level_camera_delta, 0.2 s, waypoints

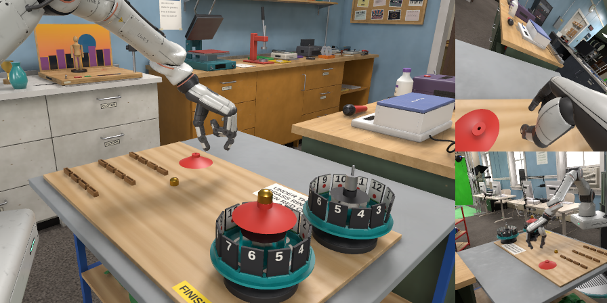R -26 361 1055, 1 100 -1, 100 -1 9, 23, tips 21 36 176, 21 97 178, 9 62 105, -14 57 94, -31 55 85. Base. Camera 465, 1 34 94, 100 -2 0

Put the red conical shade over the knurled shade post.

R440520570501499500500t500499500i500500500m500500500r500500500l500500498 B499500500
